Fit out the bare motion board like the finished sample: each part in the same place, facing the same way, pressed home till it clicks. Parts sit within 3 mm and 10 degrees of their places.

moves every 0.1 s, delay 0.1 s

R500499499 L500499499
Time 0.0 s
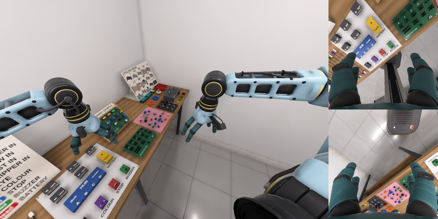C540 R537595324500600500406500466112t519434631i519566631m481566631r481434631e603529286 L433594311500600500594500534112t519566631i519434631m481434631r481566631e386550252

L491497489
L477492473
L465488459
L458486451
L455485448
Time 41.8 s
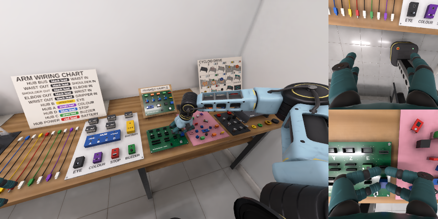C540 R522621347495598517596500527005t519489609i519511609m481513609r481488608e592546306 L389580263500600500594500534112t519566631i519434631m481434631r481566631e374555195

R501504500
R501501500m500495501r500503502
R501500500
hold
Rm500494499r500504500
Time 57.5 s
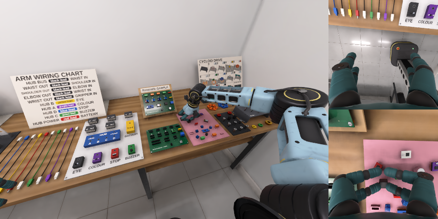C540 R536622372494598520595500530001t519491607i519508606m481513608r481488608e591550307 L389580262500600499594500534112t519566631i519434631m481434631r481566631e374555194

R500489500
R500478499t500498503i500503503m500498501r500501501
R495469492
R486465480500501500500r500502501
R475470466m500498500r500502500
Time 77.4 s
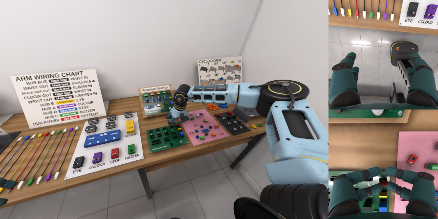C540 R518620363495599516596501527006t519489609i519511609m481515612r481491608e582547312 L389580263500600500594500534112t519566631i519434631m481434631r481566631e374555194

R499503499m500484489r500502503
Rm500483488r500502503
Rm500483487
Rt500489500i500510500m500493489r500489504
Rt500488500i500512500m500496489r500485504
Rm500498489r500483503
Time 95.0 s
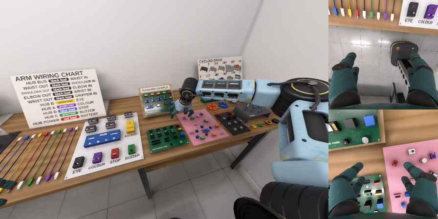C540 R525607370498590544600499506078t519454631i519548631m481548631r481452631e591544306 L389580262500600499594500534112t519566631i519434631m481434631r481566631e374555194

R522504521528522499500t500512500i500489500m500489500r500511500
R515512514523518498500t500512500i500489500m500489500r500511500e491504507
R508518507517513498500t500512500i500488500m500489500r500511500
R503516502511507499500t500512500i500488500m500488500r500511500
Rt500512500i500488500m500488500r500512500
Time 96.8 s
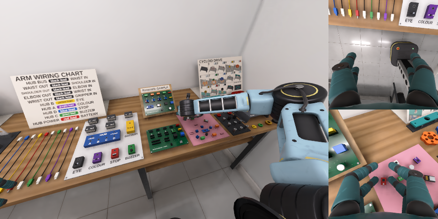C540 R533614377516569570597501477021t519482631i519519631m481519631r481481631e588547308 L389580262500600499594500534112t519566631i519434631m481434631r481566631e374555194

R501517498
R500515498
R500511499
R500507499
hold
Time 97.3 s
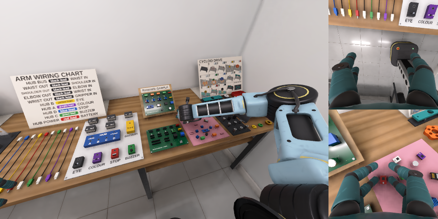C540 R533619376516569570597500477021t519482631i519519631m481519631r481481631e587549309 L389580262500600499594500534112t519566631i519434631m481434631r481566631e374555194

hold
hold
R501501499t500504501i500494500m500495500r500504501
R501502499
Rt500505500i500494500m500494500r500504500
Rt500506500i500494500m500494500r500506500
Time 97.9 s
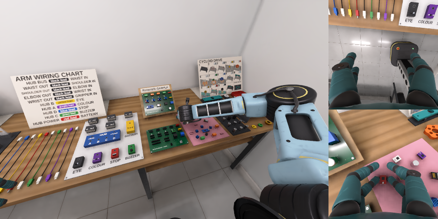C540 R533619377516569570597500477012t519485632i519514631m481517632r481484631e587549310 L389580263500600500594500534112t519566631i519434631m481434631r481566631e374555194

Rt500506500i500494500m500493500r500506500
Rt500505500i500494500m500493499
Rt500506500i500494500m500497499r500501500
Rt500502499i500498499m500494498r500504499
Rt500504498i500494497m500488496r500509497
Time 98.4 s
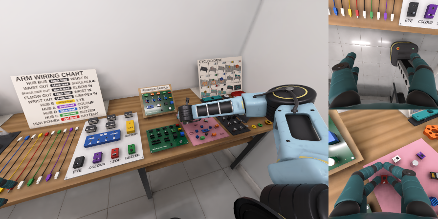C540 R533619377516569570597500477000t519493632i519507632m481517632r481488632e587549310 L389580263500600500594500534112t519566631i519434631m481434631r481566631e374555194

Rt500506496i500490494m500483494r500513494
Rt500507496i500488494m500481493r500514493
R500501500t500501500i500498499m500490497r500505498
R500500500t500501500i500498499
R500497500t500500499i500499499
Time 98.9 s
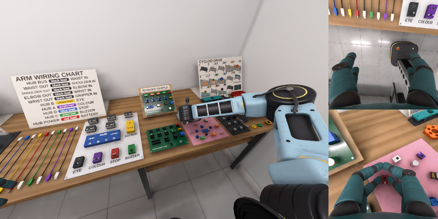C540 R533619377516569570597500477000t519493631i519506630m481517632r481490631e587549310 L389580263500600499594500534112t519566631i519434631m481434631r481566631e374555194

R500494500t500501499i500498499r500505498
R500487500
R500474499500503500500t500502500i500497499
R498464497499507500500
R486465489497513501500e481482507
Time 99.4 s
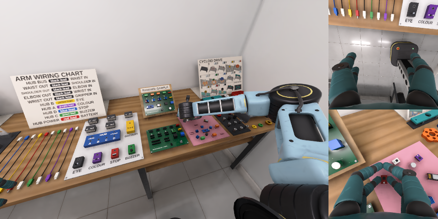C540 R532611376519570569596500473000t519493630i519506630m481515632r481488632e588547309 L389580262500600499594500534112t519566631i519434631m481434631r481566631e374555194

R472472479496519501500
R461482471496524501500
R456489467495527502500
R454494464495529502500
R455497463495530503500
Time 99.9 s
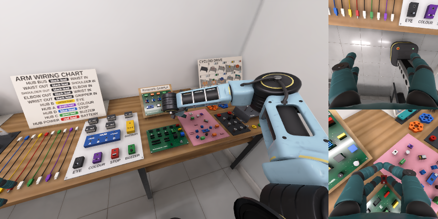C540 R519605366536574557584500446000t519493631i519506630m481515632r481488632e570542315 L389580262500600499594500534112t519566631i519434631m481434631r481566631e374555194

R455499463495530504500
R456500463496530504500e439504505
R455501463496530504500e438501500
R455502463496529504500e439495494
R454503462497528505500e441494490
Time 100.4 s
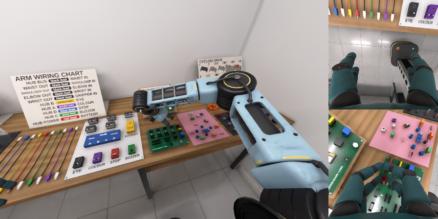C540 R501606352551579534555500417000t519493631i519506630m481515632r481488632e546543318 L390580262500600499594500534112t519566631i519434631m481434631r481566631e374555194

R456505463498526505500e444493486
R463511469498522504500
R474519477499518504500
R485523486499512503500
R494522493
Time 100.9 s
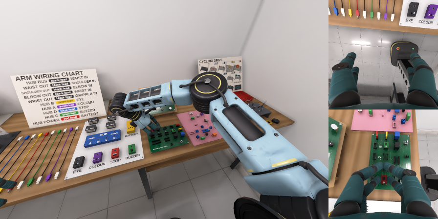C540 R487612340555582516527500404000t519493631i519506630m481515632r481488632e529544314 L390580262500600499594500534112t519566631i519434631m481434631r481566631e375555194

R499516497
hold
R501503499
hold
hold
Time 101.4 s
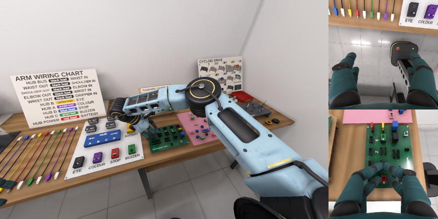C540 R487615340554583515526500404000t519493631i519506630m481515632r481488632e528546314 L390580262500600499594500534112t519566631i519434631m481434631r481566631e375555194

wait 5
R501501500
R502502501
R502503501
hold
R502503500
R503503500501500499500
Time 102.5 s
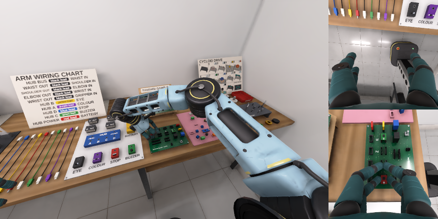C540 R487616340554583515526500404000t519493631i519506630m481515632r481488632e528547314 L390580262500600499594500534112t519566631i519434631m481434631r481566631e375555194

R501503499503500493500
R499502499504500486500
R496502498505500484500
R496503498505500485500
hold
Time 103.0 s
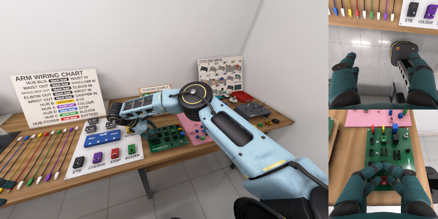C540 R486617340565574518526500403000t519493631i519506630m481515632r481488632e519550311 L390580262500600499594500534112t519566631i519434631m481434631r481566631e375555194

R499501499
hold
hold
hold
R501500500500500500500
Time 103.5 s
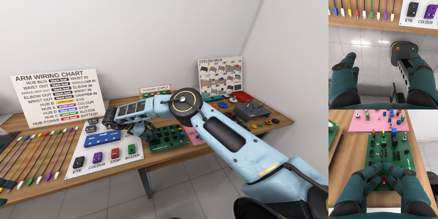C540 R486617340570569519526500403000t519493631i519506630m481515632r481488632e517552310 L390580263500600499594500534112t519566631i519434631m481434631r481566631e374555194

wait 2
Rm500492497
Rt500498500i500501500m500495498r500503499
Rt500492500i500508500m500500498r500497499
Rt500488501i500512501m500503499r500493500
Ri500511500m500504499r500493499
R501500499i500508501
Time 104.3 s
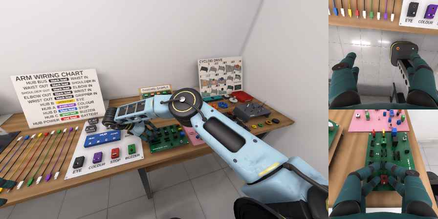C540 R486617340569569519526500403016t519483631i519516631m481518631r481483631e517552310 L390580263500600499594500534112t519566631i519434631m481434631r481566631e375555194

Rt500498500i500504500
Rr500499500
hold
R502499499
R502496498m500499500
R502484498500499501500
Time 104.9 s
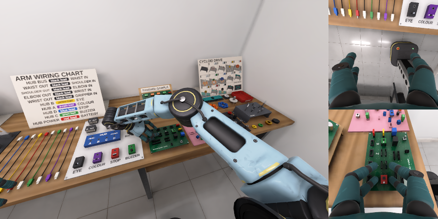C540 R486617340569569519526501403022t519481631i519519631m481520631r481480631e517552310 L390580262500600499594500534112t519566631i519434631m481434631r481566631e375555194

R504472500500498501500
R519468509499496502500
R536470520499493503500
R552479529498491505500
R561486534497489506500
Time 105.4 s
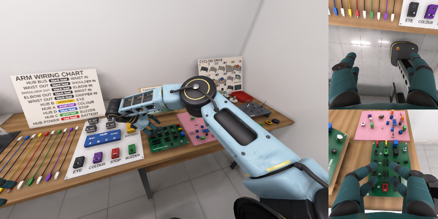C540 R497606346564573524534501406022t519481631i519519631m481519631r481480631e529542314 L390580262500600500594500534112t519566631i519434631m481434631r481566631e375555194

R565491537497487506500
R566494537497486506500
R566496537497486506500
R566498537496486507500e569493496
R566500537496485507500
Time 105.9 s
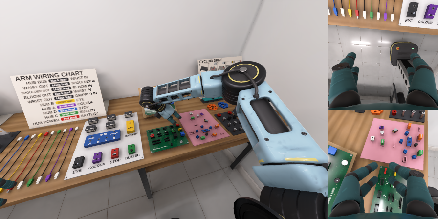C540 R522605361552579532551500414022t519481631i519520631m481519631r481481631e558536316 L389580262500600500594500534112t519566631i519434631m481434631r481566631e374555194

R566502538495485506500e567509489
R566503538496486506500e562515487
R566504538496487505500e556519485
R566505538497488504500e549521484
R562507535497489503500e539522486
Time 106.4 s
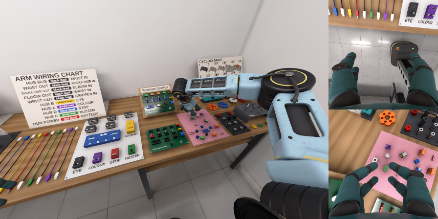C540 R545606375540585535566500424022t519481631i519520631m481519631r481481631e582541310 L389580262500600500594500534112t519566631i519434631m481434631r481566631e374555194

R547515526498492502500e525519491
R529522515499495502500e513515496
R513520506e505510499
R505512502e501504500
hold
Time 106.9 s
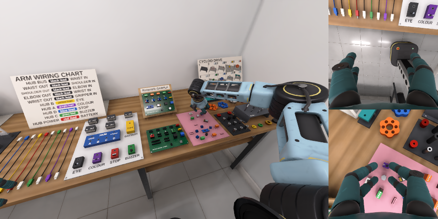C540 R557613382535587535571500430022t519481631i519520631m481519631r481481631e589546308 L389580262500600499594500534112t519566631i519434631m481434631r481566631e374555194

hold
hold
hold
R500505499
R500511499
R501515499
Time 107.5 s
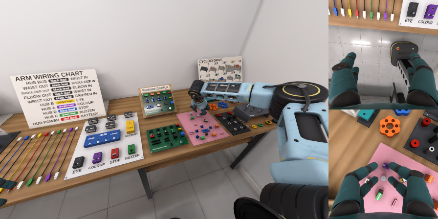C540 R557615382535587536571501430022t519481631i519520631m481519631r481481631e589547308 L389580262500600499594500534112t519566631i519434631m481434631r481566631e374555194

R501515499
R501513499
R500509499
R500505499
hold
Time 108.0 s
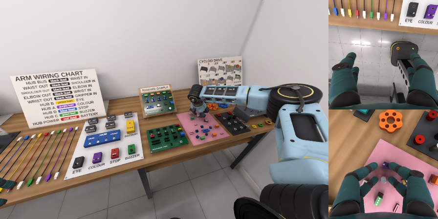C540 R557619382535587536571501429022t519481631i519520631m481519631r481481631e588548309 L389580262500600499594500534112t519566631i519434631m481434631r481566631e374555194

R501501499
hold
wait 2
Rt500506500i500495500m500496500r500505500
hold
Rt500506500m500496500
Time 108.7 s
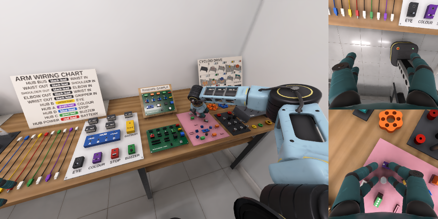C540 R558620382535587536571500430014t519486631i519516631m481516631r481484631e588548309 L389580262500600499594500534112t519566631i519434631m481434631r481566631e374555194

Rt500506500i500495500m500496500r500505500
Rt500506500i500495500m500496500r500505500
Rt500506500i500495500m500501500r500500501
Rt500506500i500495500m500501500r500499500
Ri500495500
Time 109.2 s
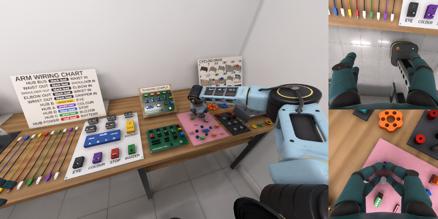C540 R558619382535587536571501430001t519493631i519510631m481516631r481485632e588548309 L389580262500600499594500534112t519566631i519434631m481434631r481566631e374555194

Ri500495500r500500499
Ri500495500
R500493499t500505498i500495498m500494498r500507498
R500481499i500495497
R496469493m500494498r500507498
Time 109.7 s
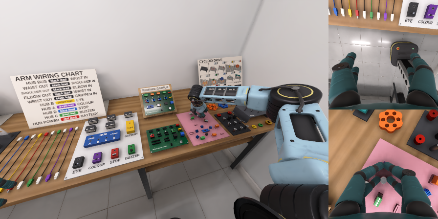C540 R558617382535587536571500430000t519496631i519508631m481515631r481487631e588548308 L389580262500600499594500534112t519566631i519434631m481434631r481566631e374555194

R490462483
R480465469
R471475456
R464486446i500495498e499490498
R461493441t500503498e495490501
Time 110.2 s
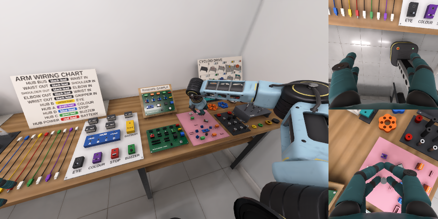C540 R547606368535586537571501430000t519496631i519508631m481515631r481487631e591544306 L389580262500600499594500534112t519566631i519434631m481434631r481566631e374555194

R460497439
R460499438i500496498
R460502438
R460504438
R463506443
